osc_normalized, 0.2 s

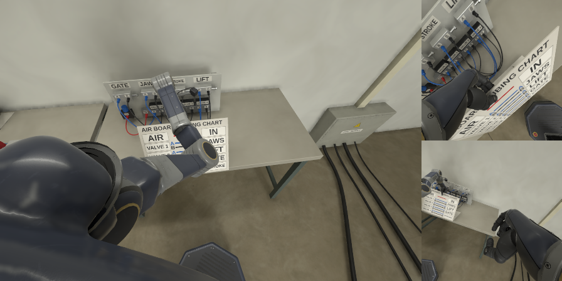R 382 -477 1433, 1 44 -90, 82 51 26, 10, tips 18 30 106, 17 65 108, 7 44 74, -10 40 66, -21 39 59. L 507 393 1100, -36 -28 -89, -83 -35 44, 0, tips 15 -41 124, 22 -54 124, 5 -51 126, -12 -48 119, -27 -51 110. Base. Head 28 52. Camera 101 34 1674, 54 29 -79, 47 -88 0

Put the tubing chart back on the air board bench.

[0.000, 0.000, 0.000, 0.000, 0.000, 0.000, 0.81, 0.000, 0.000, 0.000, 0.000, 0.000, 0.000, 0.000, 0.000, 0.000, 0.000, 0.000, 0.000, 0.000, 0.000, 0.000, 0.083, 0.053, -0.026, -0.017, 0.017, -0.003, 1.00, 0.000, 0.000, 0.000, 0.000, 0.000, 0.000, 0.000, 0.000, 0.000, 0.000, 0.000, 0.000, 0.000, 0.000, 0.000, 0.000, 0.000, 0.000, 0.000, 0.000]
